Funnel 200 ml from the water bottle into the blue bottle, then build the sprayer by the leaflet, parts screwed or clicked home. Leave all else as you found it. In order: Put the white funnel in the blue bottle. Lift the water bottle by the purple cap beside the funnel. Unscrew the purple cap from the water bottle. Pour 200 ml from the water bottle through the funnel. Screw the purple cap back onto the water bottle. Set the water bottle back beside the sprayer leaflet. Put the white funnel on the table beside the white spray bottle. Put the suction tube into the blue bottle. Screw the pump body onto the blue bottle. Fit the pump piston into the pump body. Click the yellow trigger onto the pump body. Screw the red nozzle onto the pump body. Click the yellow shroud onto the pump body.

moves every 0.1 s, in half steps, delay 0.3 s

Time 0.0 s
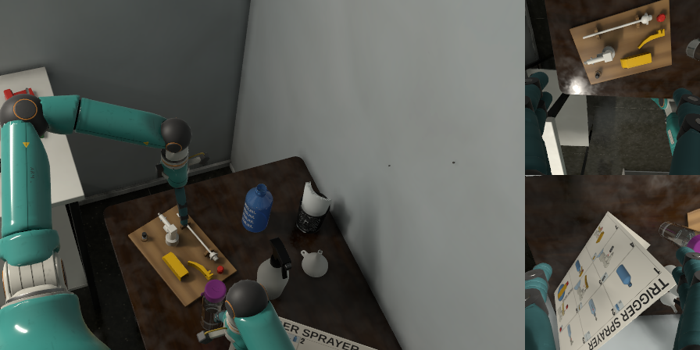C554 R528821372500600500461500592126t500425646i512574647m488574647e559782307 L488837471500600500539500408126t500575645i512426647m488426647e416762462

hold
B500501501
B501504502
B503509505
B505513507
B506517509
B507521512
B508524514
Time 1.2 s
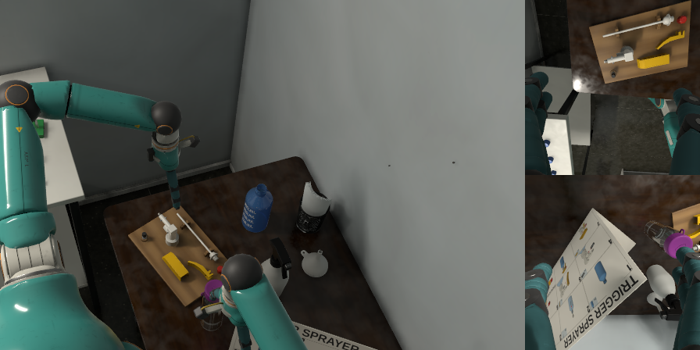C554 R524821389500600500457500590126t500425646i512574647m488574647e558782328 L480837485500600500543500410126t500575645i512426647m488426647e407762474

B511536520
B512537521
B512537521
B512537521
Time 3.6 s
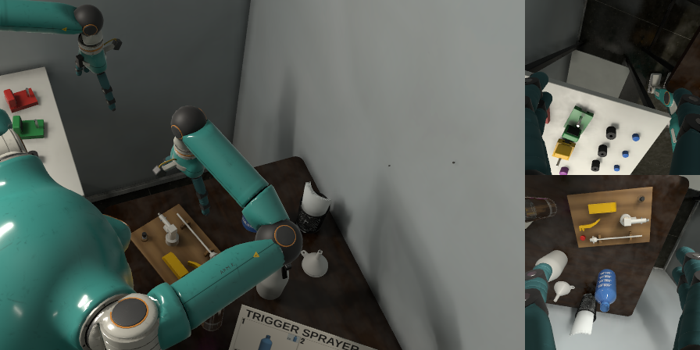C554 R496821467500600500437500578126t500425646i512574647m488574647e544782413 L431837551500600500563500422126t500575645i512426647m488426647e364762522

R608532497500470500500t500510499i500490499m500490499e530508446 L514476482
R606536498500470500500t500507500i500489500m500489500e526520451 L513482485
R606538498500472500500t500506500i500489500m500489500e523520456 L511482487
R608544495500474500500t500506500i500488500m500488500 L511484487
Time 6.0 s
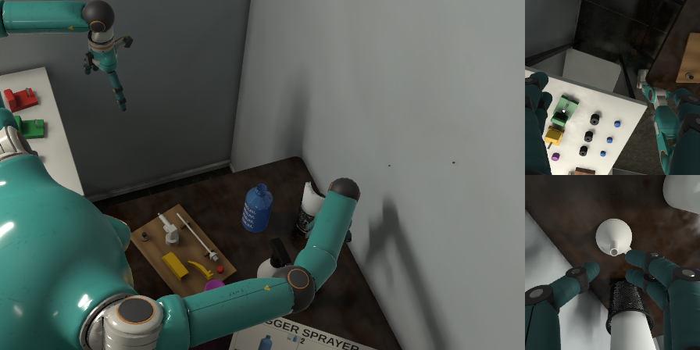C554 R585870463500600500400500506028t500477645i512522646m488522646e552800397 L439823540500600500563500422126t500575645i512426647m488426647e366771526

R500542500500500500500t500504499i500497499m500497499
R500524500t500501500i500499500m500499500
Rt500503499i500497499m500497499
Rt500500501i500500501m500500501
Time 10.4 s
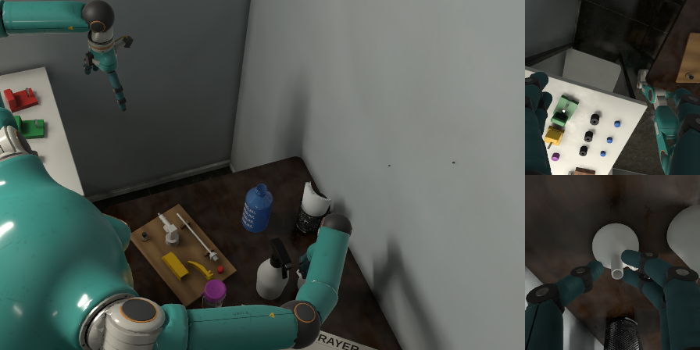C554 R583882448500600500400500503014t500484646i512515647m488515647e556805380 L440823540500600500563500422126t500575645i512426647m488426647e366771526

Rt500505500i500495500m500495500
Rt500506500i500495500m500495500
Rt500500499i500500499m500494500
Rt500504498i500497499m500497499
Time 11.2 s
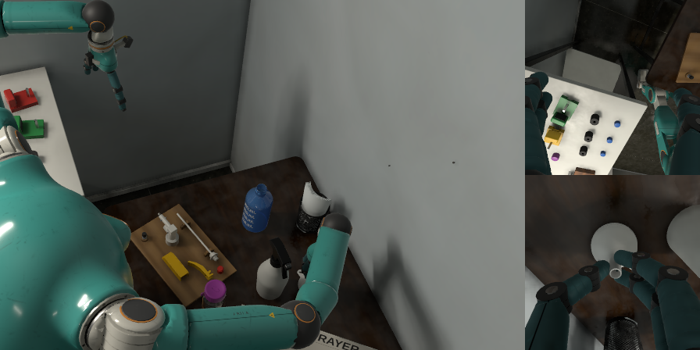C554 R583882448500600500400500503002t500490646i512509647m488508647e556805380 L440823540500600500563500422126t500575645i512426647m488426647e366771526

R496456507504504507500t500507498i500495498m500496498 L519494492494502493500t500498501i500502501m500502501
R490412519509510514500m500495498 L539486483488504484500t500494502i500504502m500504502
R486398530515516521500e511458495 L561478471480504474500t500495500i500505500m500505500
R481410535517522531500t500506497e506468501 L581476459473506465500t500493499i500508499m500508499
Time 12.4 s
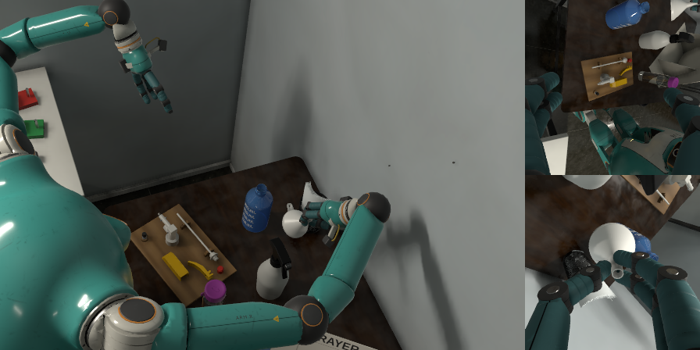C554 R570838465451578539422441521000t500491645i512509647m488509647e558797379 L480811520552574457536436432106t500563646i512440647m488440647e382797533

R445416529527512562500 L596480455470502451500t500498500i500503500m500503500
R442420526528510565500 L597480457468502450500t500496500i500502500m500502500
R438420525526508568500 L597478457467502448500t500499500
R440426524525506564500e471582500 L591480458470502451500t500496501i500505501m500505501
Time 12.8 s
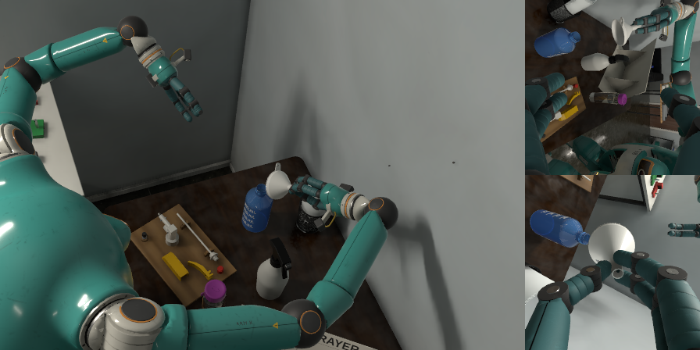C554 R558818473430542558457410512000t500491645i512509647m488509647e557802378 L502805509570539441506413450100t500560646i512443647m488443647e395816530

R462452515516504541500e476562503 L555486473481500472500t500499500i500501500m500501500
L519496492493498489500t500496500i500503500m500503500
L500498500t500500499i500498499m500498499
hold
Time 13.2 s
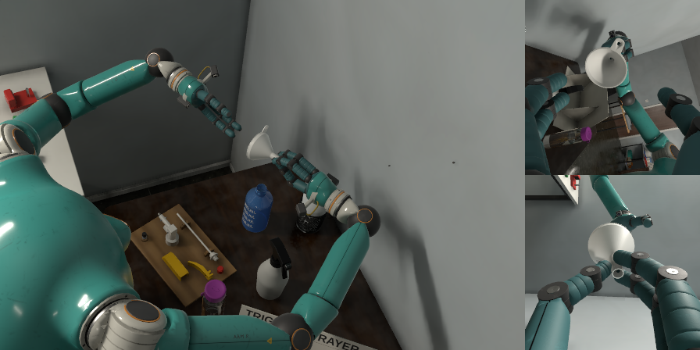C554 R547802478424499565498400497000t500491645i512509647m488508647e553816377 L520801500576502435477408470093t500557646i512446647m488446647e411833521

Li500498500m500498500
hold
hold
R500502500
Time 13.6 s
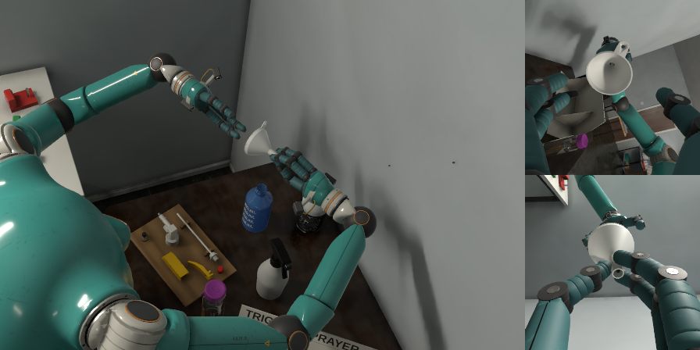C554 R547802478424498565499400497000t500491645i512509647m488508647e552817377 L520800500577501436476408470095t500556645i512445646m488445646e411834520

hold
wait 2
L517504486499500496500t500497500i500501500m500501500
L532508472498500492500t500493500i500504500m500504500
L535510467500500492500t500495500i500505500m500505500
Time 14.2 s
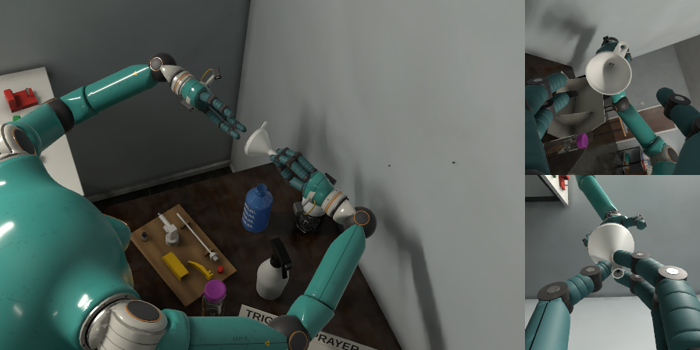C554 R547802478424498565499400497000t500491645i512509647m488508647e552817377 L520800501577501436476408470095t500556645i512445647m488445647e411834520

L532508470500500492500t500500501i500501500m500501500
L529504475499500494500t500495500i500504500m500504500
L526502478t500502500i500501500m500501500
L524500480t500496500i500506500m500506500
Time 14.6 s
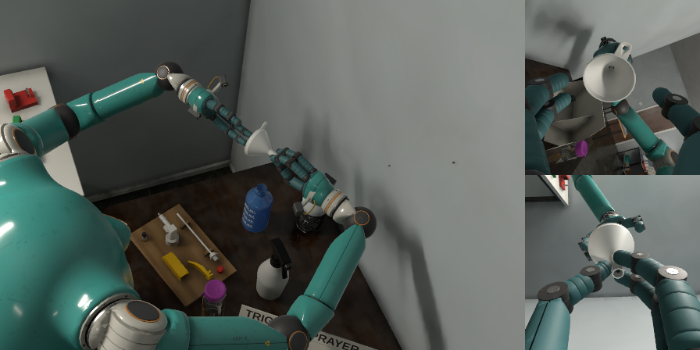C554 R547802478424498565499400497000t500491645i512509647m488508647e552817377 L526802495576497435471409470086t500551645i512448647m488448647e417837516

L521500483t500502500i500501500m500501500
L512500491t500501500i500499500m500499500
Li500498500m500498500
hold
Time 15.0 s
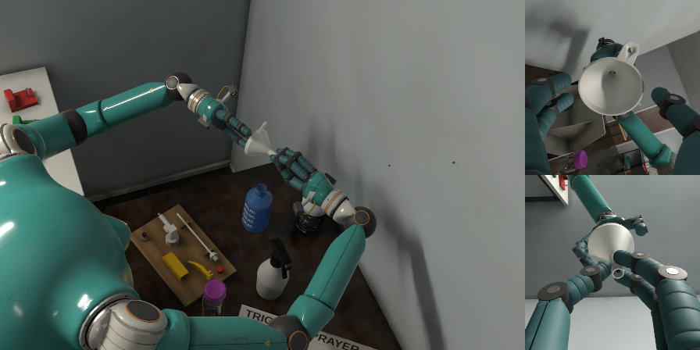C554 R547802478424499565499400497000t500491645i512509647m488508647e552817377 L532802490576495435469409471082t500550646i512451647m488451647e421838515

Lt500496500i500504500m500504500
Lt500494500i500505500m500505500
Li500505500m500505500
Li500505500m500505500
Li500505500m500505500
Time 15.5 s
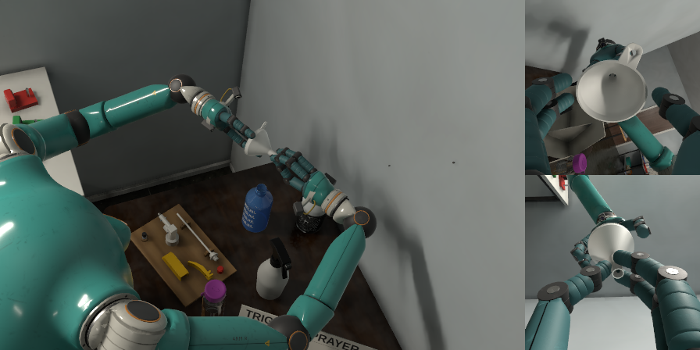C554 R547802478424499565499400497000t500491645i512509647m488508647e552817377 L533802489576495436470409471081t500549646i512452647m488452647e422837515

Lt500499500i500505500m500505500
Lt500497500i500505500m500505500
Lt500496500i500505500m500505500
Lt500495500i500505500m500505500
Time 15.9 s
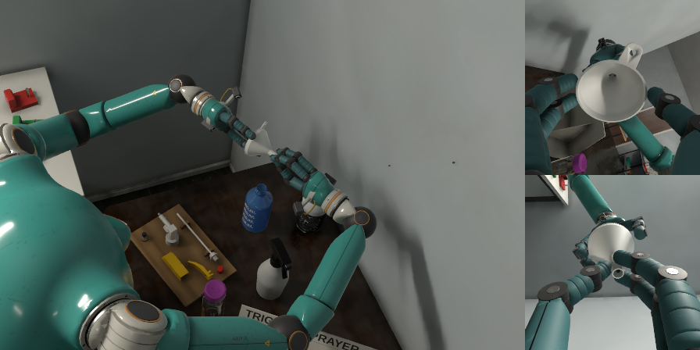C554 R547802478424499565499400497000t500491645i512509647m488508647e552817377 L533802489576495436470409471071t500546646i512458647m488458647e422837515

Lt500495500i500505500m500505500
Lt500497500i500502500m500502500
L500500500500500498500t500492499i500505499m500505499
Lt500487498i500509498m500509498
Lt500486498i500510498m500510498
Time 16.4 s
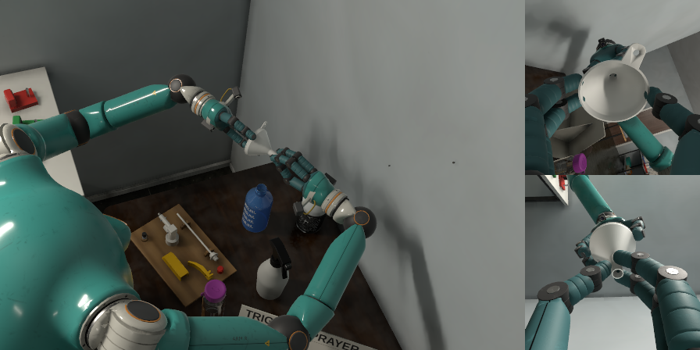C554 R547802478424498565499400497000t500491645i512509647m488508647e552817377 L533802489576495436470409471063t500543646i512462647m488463647e422837515

Lt500485498i500512498m500511498
Lm500511499
hold
hold
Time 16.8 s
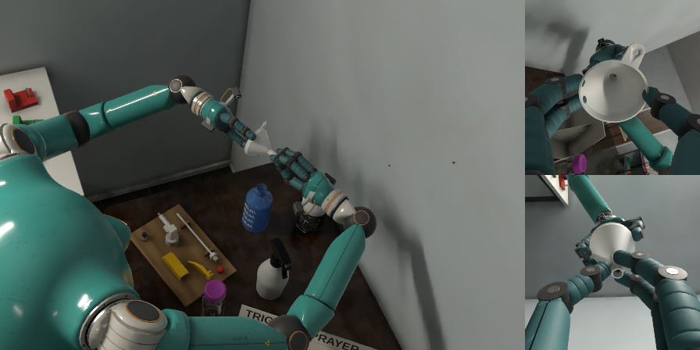C554 R547802478424498565499400497002t500490646i512509647m488509647e552817377 L533802489576495436469410471059t500540645i512464646m488464646e422838515

Rt500503499i500497499m500498499
Rt500499500i500499500m500499500
Rt500498500i500502500m500502500
Rt500497500i500503500m500503500
Rt500497500i500504500m500504500
Rt500493500i500508500m500508500
Rt500489500i500514499m500514499
Rt500490500i500509500m500510500
Ri500505500m500505500
Rm500501500
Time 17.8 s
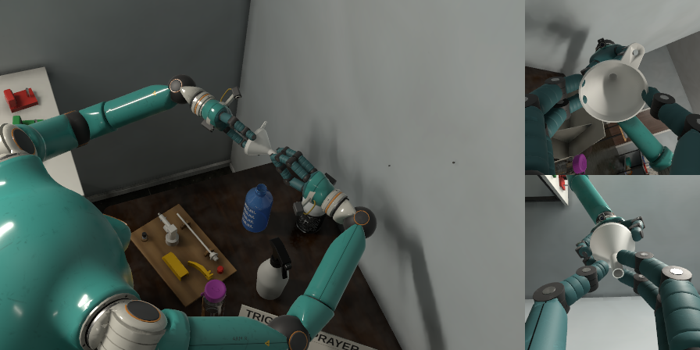C554 R547802478424498565499400497014t500485646i512516647m488515647e552817377 L533802489576495436469410471059t500540645i512464646m488464647e422838515

R517500486t500498500i500501500m500501500 L502500500502500501500
R547502462 L505502503505500505500
R553502455 L516508507517500519500
R534502470502500500500 L534520515533502537500
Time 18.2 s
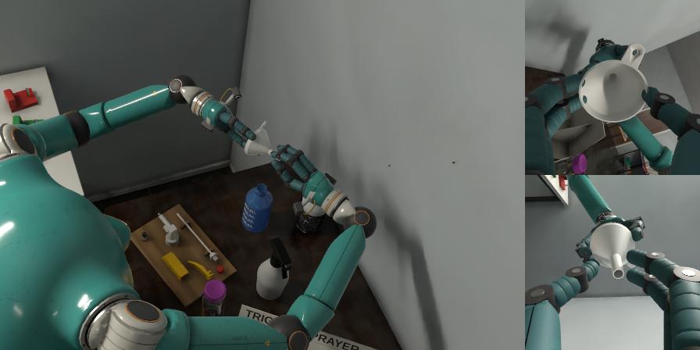C554 R547802477424499565499400497029t500476646i512523647m488523647e553816377 L533802489576495436469410471059t500540645i512464646m488464647e422837515

R512500489 L541526519549504552500
Re495508503 L537530518557502559500
R500500498 L529528512559502560500
L524528507560504562500
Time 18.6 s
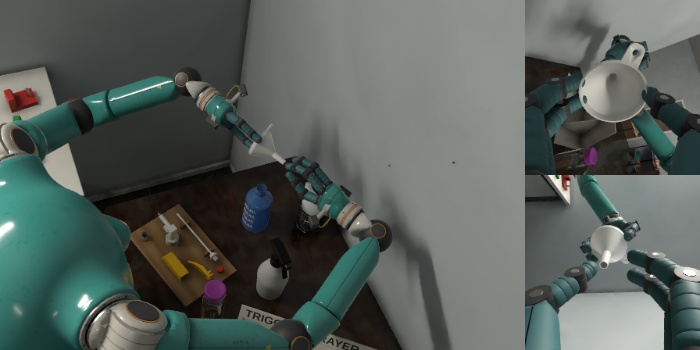C554 R556802470424498565499400496031t500475646i512523647m488523647e554815375 L538806491574522436486412454059t500540645i512464646m488464647e429820524

L517526502560506564500
L509526496560506564500
L504524493560506562500
L502524491558508563500
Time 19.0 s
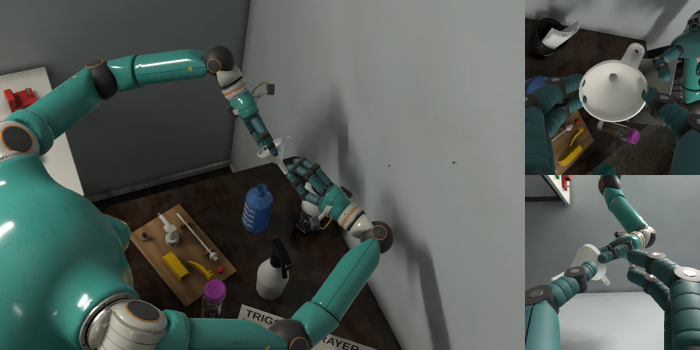C554 R556802470424498565499400496031t500475646i512523647m488523647e553816375 L543814494549576457518442420059t500540645i512464646m488464647e448793524

L500518492544506549500
L499508494522502524500
hold
hold
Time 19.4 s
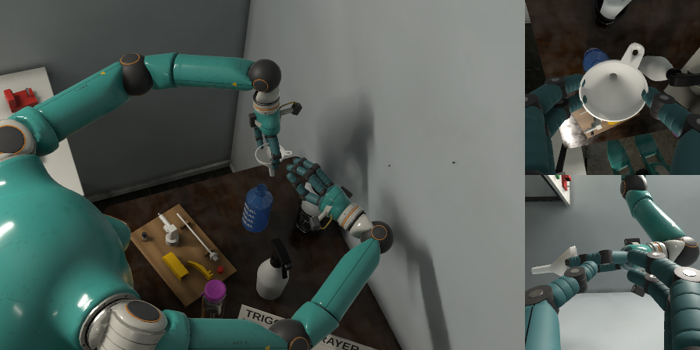C554 R556802470424498565499400496031t500475646i512523647m488523647e553816375 L543820494506600495529493405059t500540645i512464646m488464647e469777505

L501502498500502500500
hold
L501500498
hold
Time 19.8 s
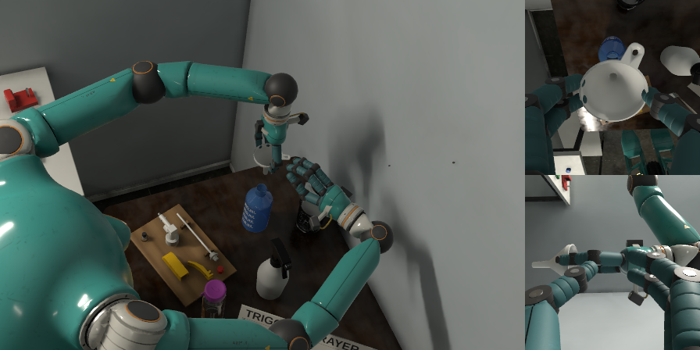C554 R555802470424498565499400496031t500475646i512523647m488523647e553816375 L543820494500600500529500404059t500540645i512464646m488464647e470776504

hold
hold
R500498500
hold
hold
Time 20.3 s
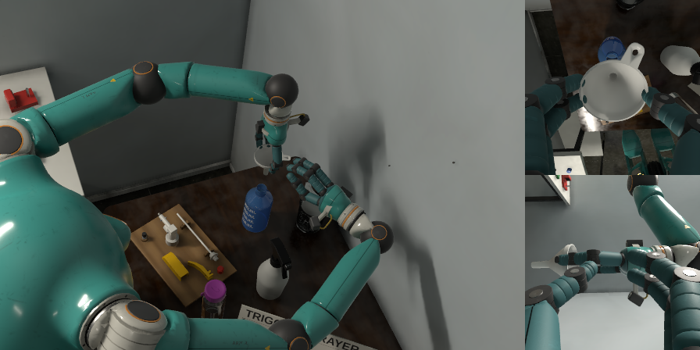C554 R556802470424498565499400496031t500475646i512523647m488523647e553816375 L543820494500600500528500404059t500540645i512464646m488464647e470776504

hold
L499524502500498500500
L499548504
L499558504500498498500
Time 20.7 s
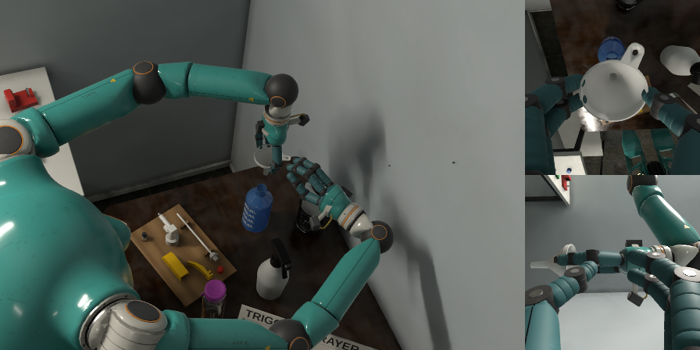C554 R556802470424498565499400496031t500475646i512523647m488523647e553816375 L543820494500600500528500404059t500540645i512464646m488464647e470776504

L499556502
L499550502
L498540500
L500536500
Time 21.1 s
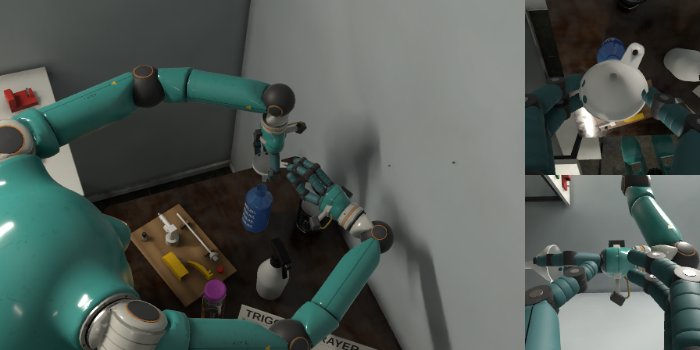C554 R556802470424498565499400496031t500475646i512523647m488523647e553816375 L543832494501600500530500404059t500540645i512464646m488464647e469783506

L500534502e500526498
L500530500
L500526500
L500522500
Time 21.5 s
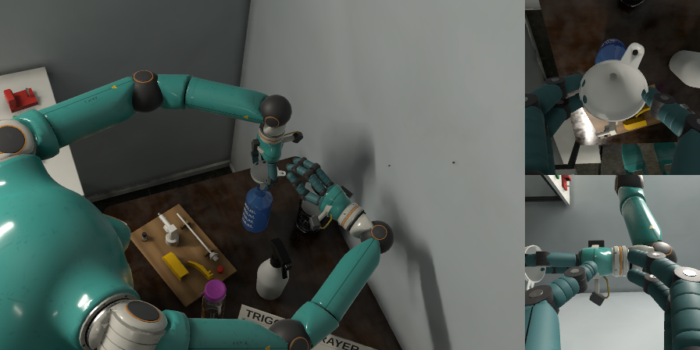C554 R556802470424498565499400496031t500475646i512523647m488523647e553816375 L543840495501600500530500404059t500540645i512464646m488464647e468788506

L500518500
L500510500
Lt500490499i500508500m500508499
Lt500497500i500503500m500503500
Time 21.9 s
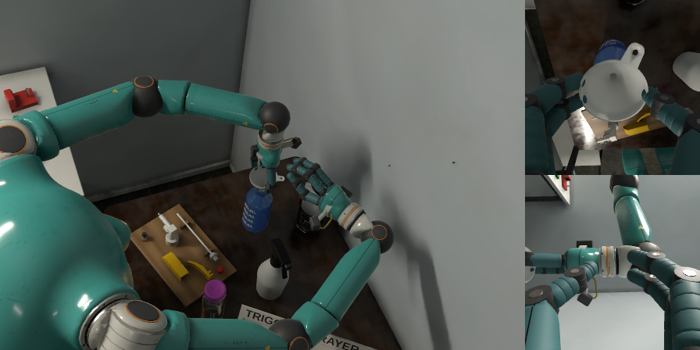C554 R556802470424498565499400496031t500475646i512523647m488523647e553816375 L543845494501600500530500404059t500540645i512464646m488464647e468791506

Lt500501500i500499500m500499500
Lt500502500i500498500m500498500
Lt500503500i500497500m500497500
Lt500503500i500496500m500496500
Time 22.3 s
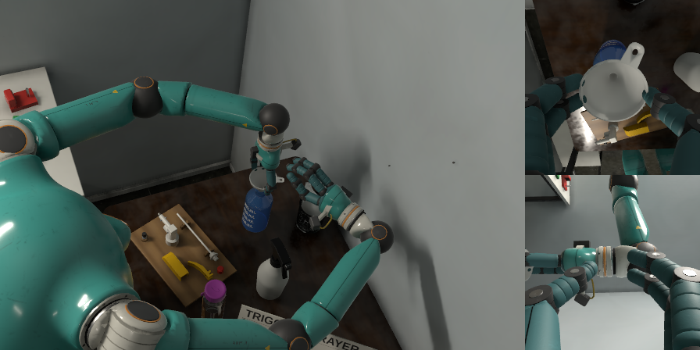C554 R556802470424498565499400496031t500475646i512523647m488523647e553816375 L543846494501600500530500404063t500542645i512462647m488463647e468791506

Lt500511500i500488500m500487500
Lt500509500
Lt500506500i500492500
Lt500501500
hold
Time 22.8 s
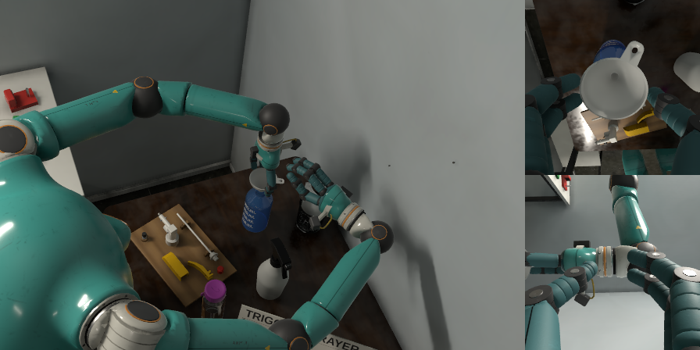C554 R556802470424498565499400496031t500475646i512523647m488523647e553816375 L543846494501600500530500404079t500550646i512454647m488454647e468791506

hold
L500498500t500501500i500498500m500498500
L500478500
L500454500t500503500i500497500m500497500
L500444500
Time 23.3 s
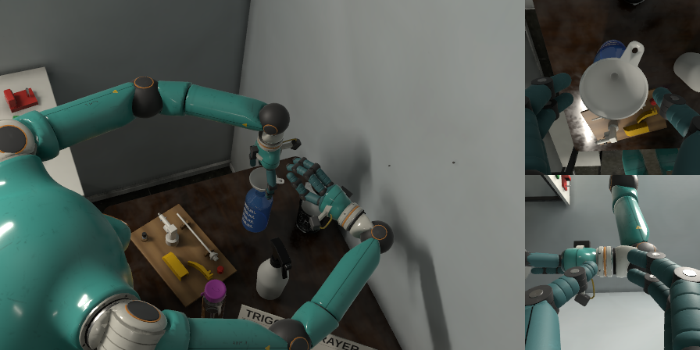C554 R556802470424498565499400496031t500475646i512523647m488523647e553816375 L543845495501600500530500404087t500553646i512449647m488449647e468791506

L500450500
L500470500
L500490500
hold
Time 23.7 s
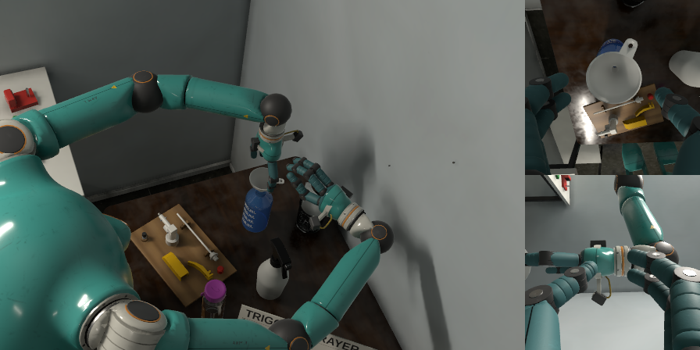C554 R556802470424498565499400496031t500475646i512523647m488523647e553816375 L543835495501600500530500404092t500555646i512446647m488446647e469785506

hold
R479522470466506496500t500497500i500504500m500504500
R457544440432510491500t500498500i500502500m500502500
R447552422419514486500t500490500i500510500m500510500
R443556421418520482500t500498500i500502500m500502500
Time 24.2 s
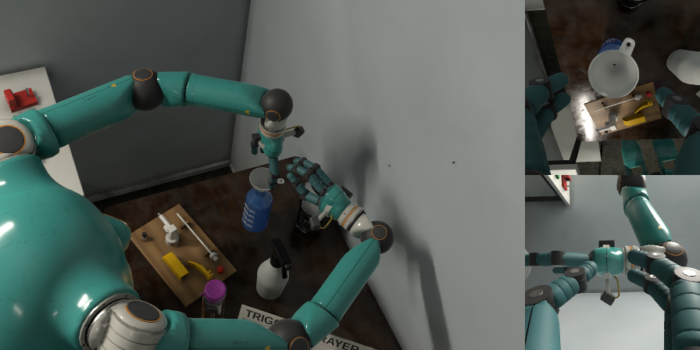C554 R555803469424500565499400499031t500475646i512524647m488524647e554816370 L543834495501600500530500404092t500555646i512446647m488446647e469785506

R439556422421524479500t500492500i500508500m500508500
R439556422423528477500t500498500i500502500m500502500
R439554422426532472500t500490500i500510500m500510500
R437554422429536469500t500498500i500502500m500502500
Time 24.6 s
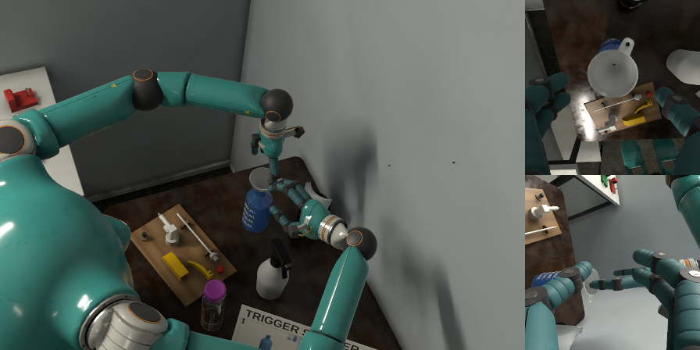C554 R543816453436547560493418557044t500469646i512530647m488530647e557803347 L543833494501600500530500404092t500555646i512446647m488446647e469785506

R435556423435540466500t500492500i500509500m500509500
R435558423438544463500t500498500i500502500m500502500
R438558426440550463500t500490500i500510500m500510500
R441558432446552461500t500490500i500510500m500510500
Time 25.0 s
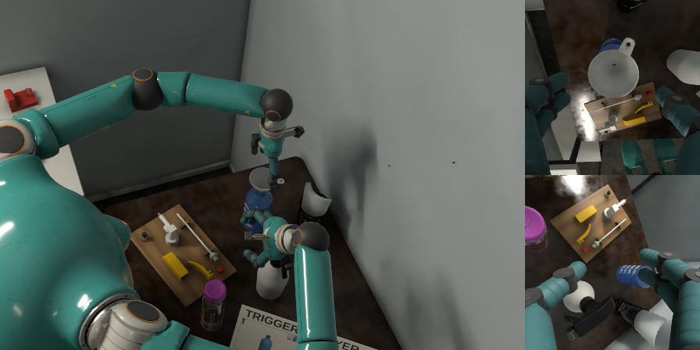C554 R530829435463586536500461592057t500462646i512536647m488536647e557787340 L543834495501600500530500404092t500555646i512446647m488446647e469785506

R460540454464538469500
R483516481485516487500m500504499
hold
L500500498
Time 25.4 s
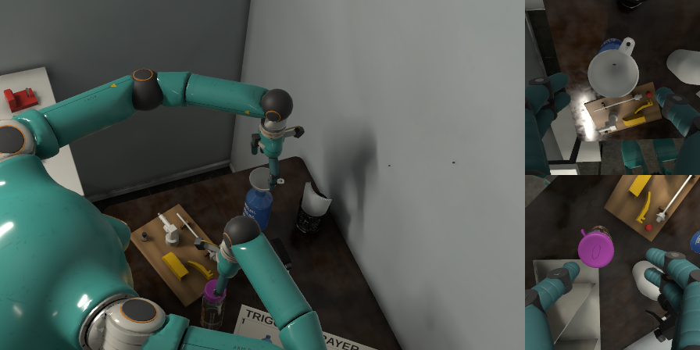C554 R517842419497600504529497596077t500452646i512546647m488546647e560787356 L543834495501600500530500404092t500555646i512446647m488446647e469785506

hold
Rt500502500i500499500m500498500
R500512500t500503500
R500532500t500501499i500500499m500499500
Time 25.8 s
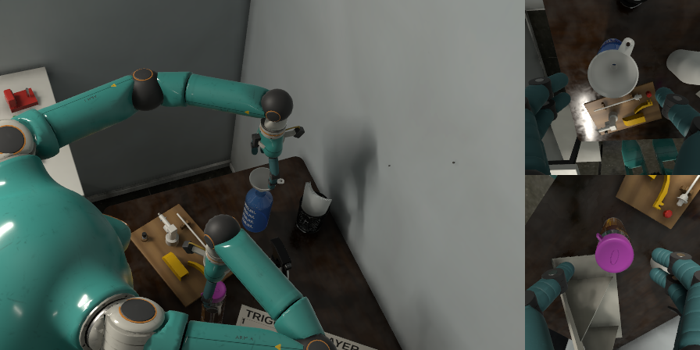C554 R516843418500600500532500595082t500450646i512549647m488549647e560787357 L542834494501600500529500404092t500555646i512446647m488446647e469785506

R498544500t500501500i500499500m500498500
R499544502t500512499i500491500m500490500
R500530502t500503500i500496500m500497500
R500512500t500508500i500492500m500493500
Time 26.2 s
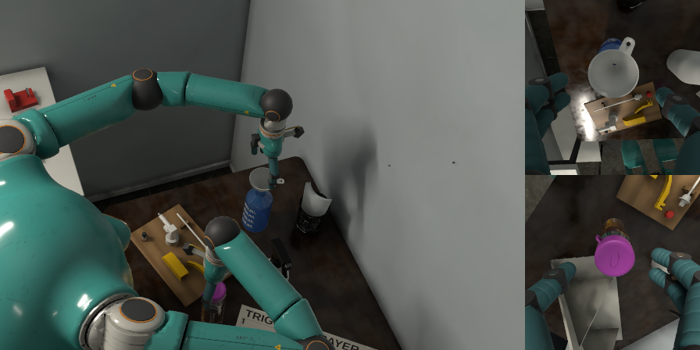C554 R516848418500600500532500595079t500452646i512548647m488547647e560791357 L542834494501600500530500404092t500555646i512446647m488446647e469785506

Rt500496500i500501500m500503500
Rm500503500
Rt500505500i500495500m500495500
Rt500505500i500495500m500495500
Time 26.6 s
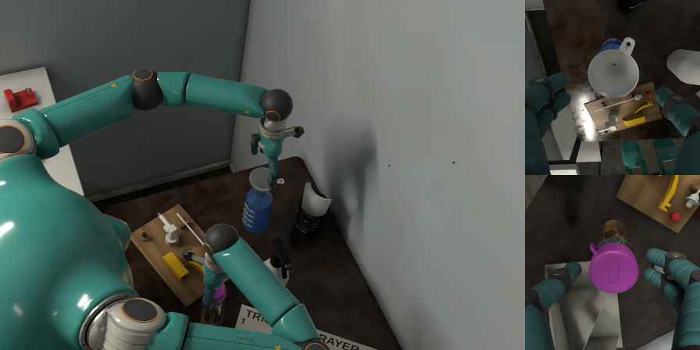C554 R516853418500600500532500595065t500459646i512541647m488541647e560794357 L542834494501600500530500404092t500555646i512446647m488446647e469785506

Rt500505500i500495500m500495500
Rt500505500i500495500m500495500
Rt500505500i500495500m500495500
Rt500505500i500495500m500495500
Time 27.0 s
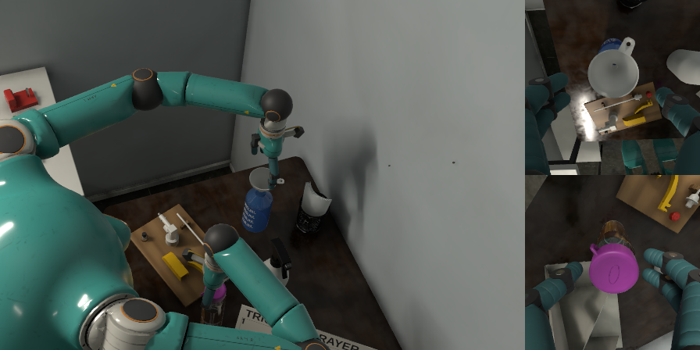C554 R516853418500600500532500595060t500461646i512538647m488538647e560794357 L542834495501600500530500404092t500555646i512446647m488446647e469785506

Rt500505500i500495500m500495500
Rt500505500i500495500m500495500
Rt500505500i500494500m500495500
Rt500502500i500498500m500499500
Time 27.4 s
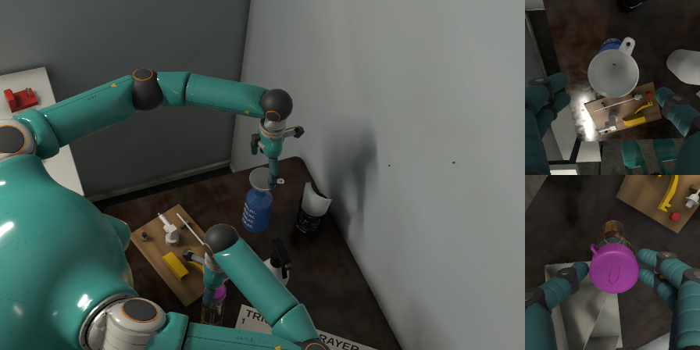C554 R516853418500600500532500595047t500468646i512532647m488532647e560794357 L542834495501600500530500404092t500555646i512446647m488446647e469785506

Rt500514496i500489497m500489497
Rt500526490i500480494m500480494
Rt500533486i500475491m500475492
Rt500531487
Rt500531487i500474492m500474492
hold
